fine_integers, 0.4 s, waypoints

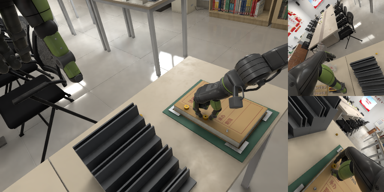R 407 -310 49, 0 -1 -100, 100 8 0, 10, tips 15 29 124, 16 63 126, 6 45 70, -10 41 62, -21 40 56. L 515 30 450, 0 0 -100, -100 0 0, 96, tips 15 12 123, 21 -106 124, 4 -106 125, -13 -107 122, -28 -104 102. Camera 270 132 567, 49 -57 -66, -83 -53 -16
40674,-31043,4944,21216,23101,-75,1030,1545,2872,12398,1614,6309,12551,645,4495,6965,-995,4123,6239,-2138,3969,5592,51484,2989,44991,22214,-22209,-41,9600,1501,1196,12309,2112,-10563,12425,402,-10617,12531,-1257,-10692,12153,-2816,-10435,10223

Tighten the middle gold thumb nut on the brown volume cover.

40684,-31087,4950,21219,23094,-74,0,483,3901,12332,2606,5327,12443,643,4486,6878,-998,4127,6209,-2101,4021,5551,51480,2962,44988,22220,-22207,-22,9600,1501,1195,12309,2112,-10563,12425,402,-10617,12531,-1257,-10692,12153,-2816,-10435,10223
